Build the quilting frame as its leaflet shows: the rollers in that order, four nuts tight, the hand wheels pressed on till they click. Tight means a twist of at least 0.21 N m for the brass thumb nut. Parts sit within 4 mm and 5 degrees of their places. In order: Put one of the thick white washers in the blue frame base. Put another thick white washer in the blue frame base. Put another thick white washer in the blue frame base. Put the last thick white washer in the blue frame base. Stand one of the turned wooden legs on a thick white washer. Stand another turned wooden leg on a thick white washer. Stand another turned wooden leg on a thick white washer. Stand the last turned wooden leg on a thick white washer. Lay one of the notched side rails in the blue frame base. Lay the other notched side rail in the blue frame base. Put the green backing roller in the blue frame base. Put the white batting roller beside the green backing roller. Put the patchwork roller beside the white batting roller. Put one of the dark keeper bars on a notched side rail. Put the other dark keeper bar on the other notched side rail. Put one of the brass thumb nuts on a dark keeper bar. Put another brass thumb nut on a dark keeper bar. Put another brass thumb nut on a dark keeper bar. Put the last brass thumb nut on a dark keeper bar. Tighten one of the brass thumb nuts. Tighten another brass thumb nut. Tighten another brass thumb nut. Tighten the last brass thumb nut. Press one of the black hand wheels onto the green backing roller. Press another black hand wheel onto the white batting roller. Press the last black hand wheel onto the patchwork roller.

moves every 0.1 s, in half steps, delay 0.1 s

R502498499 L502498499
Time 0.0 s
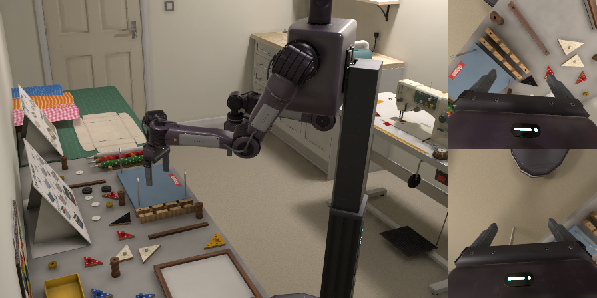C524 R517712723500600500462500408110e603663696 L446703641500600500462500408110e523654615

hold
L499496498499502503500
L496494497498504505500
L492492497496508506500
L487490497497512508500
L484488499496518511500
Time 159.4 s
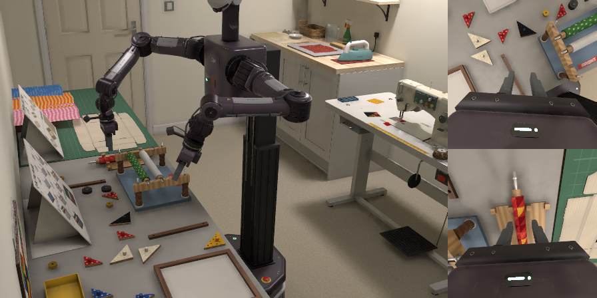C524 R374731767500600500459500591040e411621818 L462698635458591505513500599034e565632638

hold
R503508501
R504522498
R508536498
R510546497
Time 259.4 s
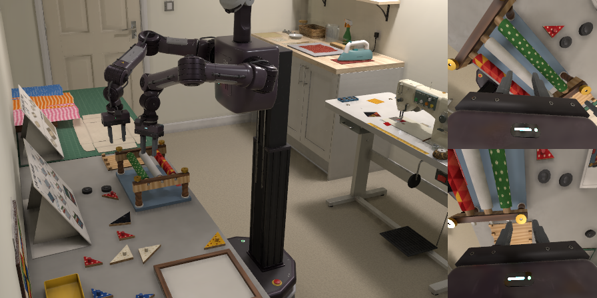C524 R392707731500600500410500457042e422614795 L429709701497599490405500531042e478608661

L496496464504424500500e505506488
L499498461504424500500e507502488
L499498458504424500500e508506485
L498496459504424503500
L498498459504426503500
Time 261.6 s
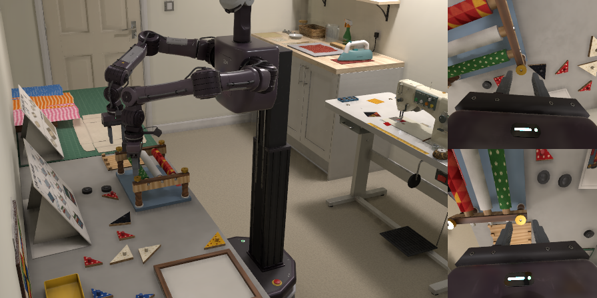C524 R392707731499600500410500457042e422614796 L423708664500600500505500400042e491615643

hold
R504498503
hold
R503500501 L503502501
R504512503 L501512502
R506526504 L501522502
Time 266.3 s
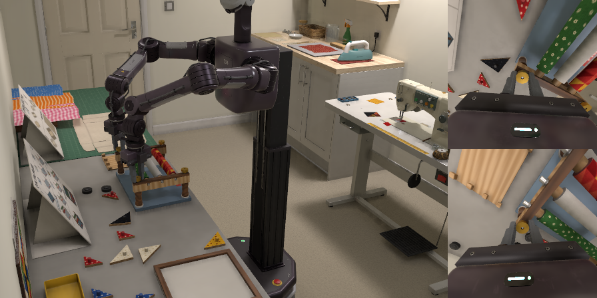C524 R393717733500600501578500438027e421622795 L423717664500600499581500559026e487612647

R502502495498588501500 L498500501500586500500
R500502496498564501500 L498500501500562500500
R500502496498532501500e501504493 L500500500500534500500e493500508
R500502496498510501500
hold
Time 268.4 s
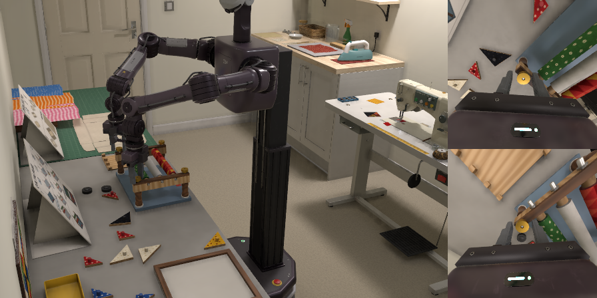C524 R393718732500600500600500502041e422614792 L423717664500600500524500597042e489620644

R501498502500394500500 L503498501500392500500
R503498501500392500500e501502493 L503500501501392502500e495508504
R503498501500392500500e498512501 L503500501500392500500e494496505
R502500504500392500500 L502496504500392500500e494502505
R502498504500392500500e501500493 L502498504500392500500e494504505
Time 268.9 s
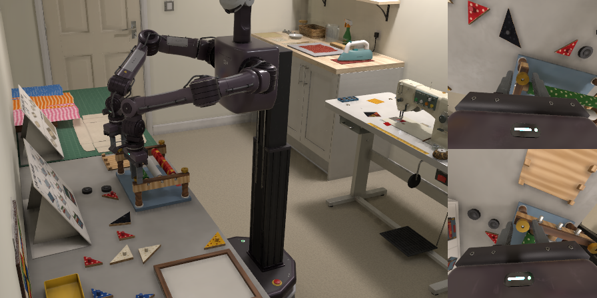C524 R393718732500600501548499588041e423612791 L423717664500600500428500569042e490622643

R503498501500392500500e499510498 L503498501500392500500e491504504
R504500503500392500500 L503498501500392500500e494500505
R503498501500392500500e501502493 L504498503500392500500e494500505
R503498501500392500500e498512496 L504498503500392500500e494500505
R501500502499392498500e500508496 L503498501500392500500e491504504
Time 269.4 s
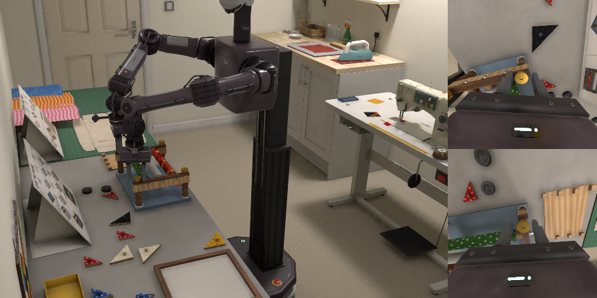C524 R393718732500600501448499586041e423612792 L423717664500600500404500472042e490621643

R501498502499392498500e501504493 L501498502500392500500e491504504
R504498503500392500500e501504493 L501500502500392500500e491502504
R504498503500392500500e501502493 L503498501500392500500e494504505
R503498501500396500500e499504494 L503498501500396500500e498504505
R503498501500416500500 L503498501500416500500e494500505
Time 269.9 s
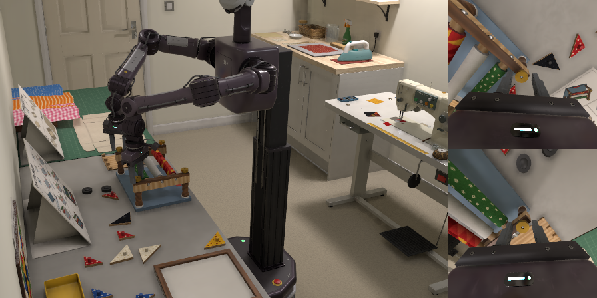C524 R393717732500600500400500499041e423612792 L423717664500600500475500403042e490622643

R501498502500440500460e499508498 L503498501500440500460
R503498501500468500500 L503498501500468500500
R504500503500490500500
hold
hold
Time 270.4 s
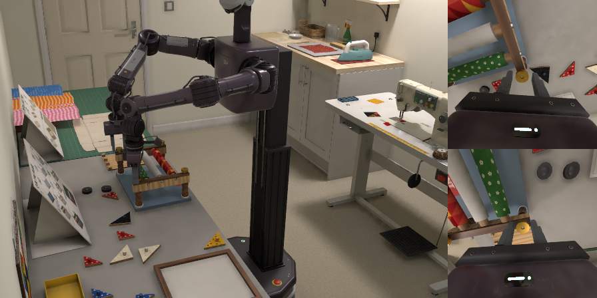C524 R393718732500600500404500471028e423613792 L423717664500600500503500400032e490622643

R503498501
hold
hold
R503498501500506500500 L502498499500504500500
R503498501500536500500 L502498499498534501500
R503498501500568500500 L502498499498568501500
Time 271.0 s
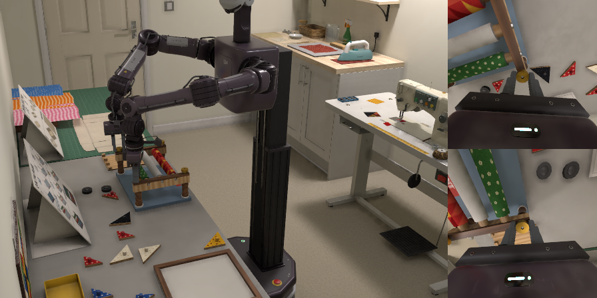C524 R393718732500600500403500476027e423613792 L423717664500600500498500400025e489622644

R503498501500590500500 L502498499500590500500e490478512
R503498501500602500500 L502498499498604501500
R503498501500608500500 L504498498498610501500
R503498501500608500500 L503498496500610500500
R503498501500608500500e498520501 L503498496498610501500e488474517
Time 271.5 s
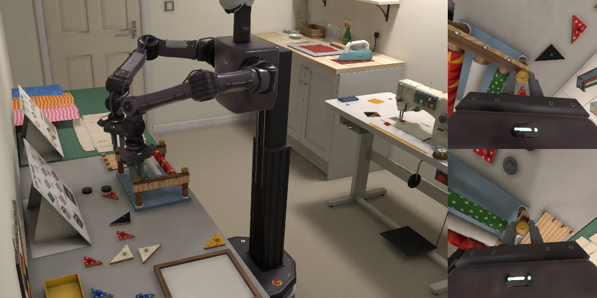C524 R393718732500600500423500563027e422621795 L423717664500600500419500441025e488616645

R504498500500608500500e500508496 L500498496498610501500
R504498500500608500500e501500493 L500498496498610501500e492490511
R504498498500608500500 L500498496498610501500e496508502
R504498498500608500500e501504493 L499498494498610501500e496508502
R504498498500608500500e499500494 L497498495499608503500
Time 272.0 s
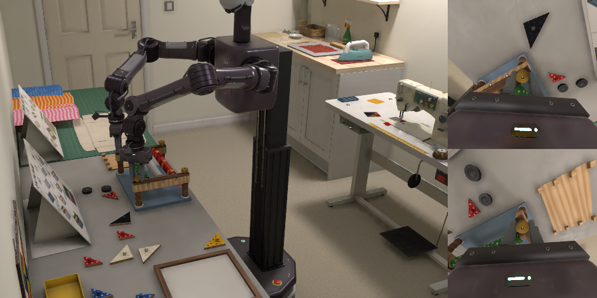C524 R392718733500600500516500599027e421622795 L424717664501600500409500541025e488613647

R504498498500608500500e500500491 L497498495499608503500e493500508
R504498498500608500500e500502491 L496498495499610503500e496512502
R504498498500608500500e501498493 L496500497499610503500
R503498496500608500500 L495500498501610502500e494506505
R505498496500608500500e500506491 L495500498500610500500e496512502
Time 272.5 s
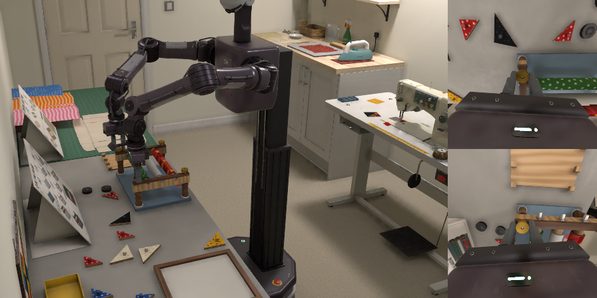C524 R393718733500600500594500535027e421622796 L424717664500600500489500599025e488612647

R505498496500608500500e500496491 L496500500499610503500
R503498496500606500500e500502491 L496500500501610502500e495502504
R502498495500608500500e500502491 L496500502501610502500e495512503
R502498495498608501500e501502493 L496500502501610502500e495504504
R503498496498604501500e501500493 L497500504501606502500e495504504
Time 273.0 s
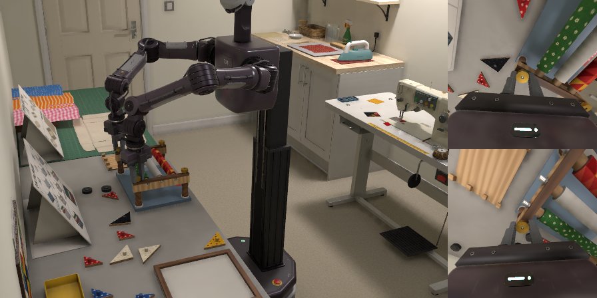C524 R393718733501600501577500437027e421622795 L423717663500600499580500560025e487612647

R501498497498586501500 L497500504501588502500
R501498497498560501500 L497500504501564502500
R501498497499532503500 L497500504501534502500
hold
R501498497500500500500
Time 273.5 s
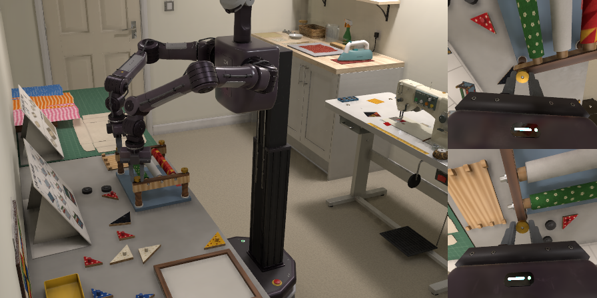C524 R393718732500600500529500404027e421623796 L423717663500600499600500504025e487611648

L499500503501502502500
hold
R501498497500500500515 L499500503500502500516
R501498497500500500514
L499500503501500502500
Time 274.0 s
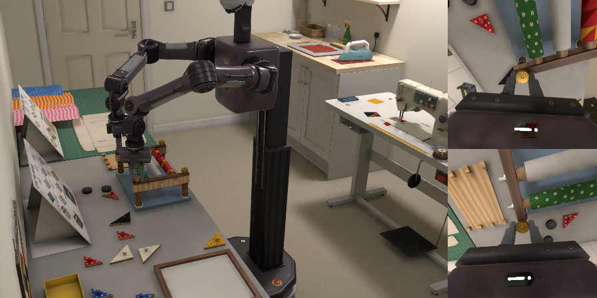C524 R393718732500600501528501404027e421623796 L423717663500600499600500503026e487610648

R501498497498498501500
hold
hold
R504498503500494500500 L504498503500494500500
R504498503500464500500 L504496503500466500500
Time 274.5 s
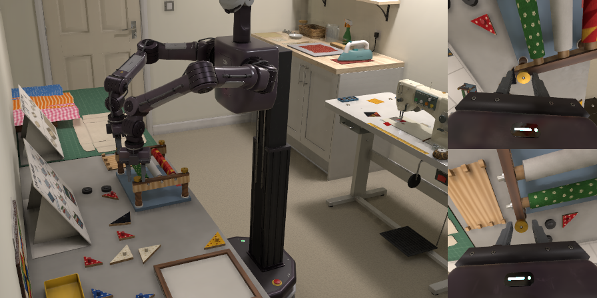C524 R393718732500600500529500404041e421623796 L423718664500600500600500504041e487611648

R503498501500432500500e500482487 L504498503500434500500
R503498501500410500500 L503500501500410500500
R503498501500398500500 L503500501501396502500
R503498501500394500500e504478480 L503500501501392502500
R503498501500392500500 L503498501500392500500
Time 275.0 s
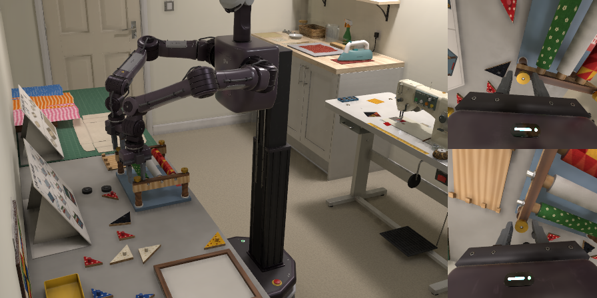C524 R393718732501600500587499451041e422617794 L423718664499600500569501572041e489617645

R501498502500392500500 L503498501500392500500
R501498502498392501500 L503498501500392500500
R502498504498392501500 L504498500500394500500e498516501
R504496503500392500500e503494487 L503498501500392500500e495508504
R504496500500392500500e500504491 L503498501500392500500e494502505
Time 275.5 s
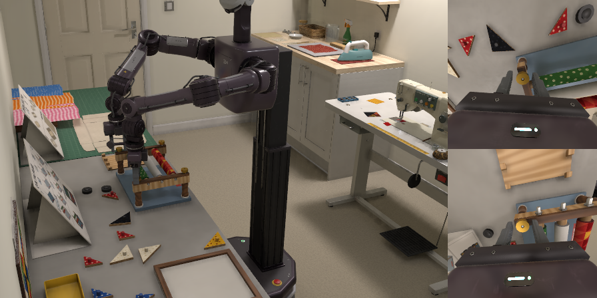C524 R393718732500600500586500552041e423612792 L423718663500600500472500596041e490622643

R503500501500392500500e499508494 L503500501500392500500
R502500504500392500500e499508494 L501500502500392500500e494502505
R503498501500392500500 L503500501500392500500e493498508
R502498499498392501500e500502491 L502496504500392500500e496498506
R503498501498392501500e499510498 L504498503500392500500e491500504
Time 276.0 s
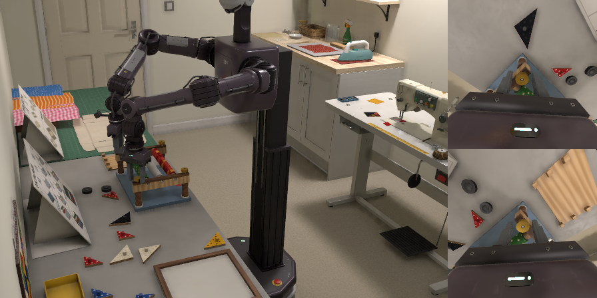C524 R393717732500600500498500600041e423612791 L423718663500600500403500524041e490622643

R502498504500392500500e499506494 L501498502500392500500e495502504
R501498502500392500500e501502488 L501498502500392500500e494504505
R503500501500392500500e500506491 L503498501500392500500e495504504
R503500501500392500500e499508494 L503498501500392500500e495498507
R503498501500392500500e501502493 L503498501500392500500
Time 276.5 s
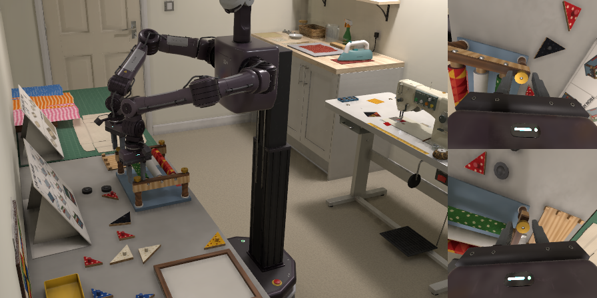C524 R393718732500600500412500548041e423612791 L423718664500600500431500428041e489622643

R501496502500396500500e501502493 L503498501500396500500e493504504
R503498501500416500500 L503500501500416500500
R503498501500440500460e500504496 L501498502500440500460
R503498501500468500500 L504500503500468500500
hold
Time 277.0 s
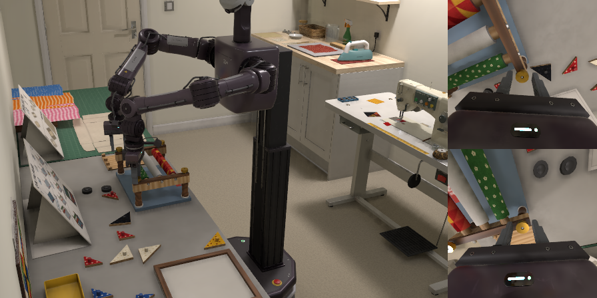C524 R393717732500600500404500472041e423612791 L423718664500600500502500400041e490624643

L503498501
R501498502
hold
hold
hold
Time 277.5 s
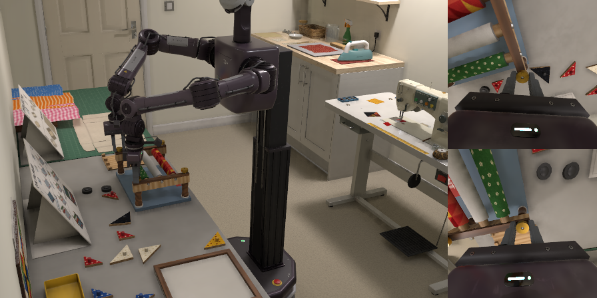C524 R393717732500600500404500471027e423612791 L423718664500600500503500400026e490624643

R501498502500506500500 L502498499500504500500
R501498502500534500500 L502498499500534500500e492486506
R501498502500566500500 L502498499500568500500
R502498504500590500500 L502498499500590500500
R502500504500604500500 L502498499500604500500
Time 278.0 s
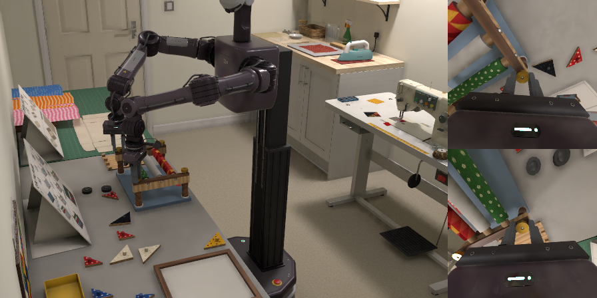C524 R393717732500600500401500516027e422615793 L423718664500600500459500409025e489620644

R504500503500608500500 L504498498500610500500e489474514
R504500503500608500500 L503498496498610501500
R505500502500608500500 L503498496498608501500
R505500502500608500500e498514501 L500498496498608501500
R507500501500608500500e501504493 L500498496498610501500e492490511
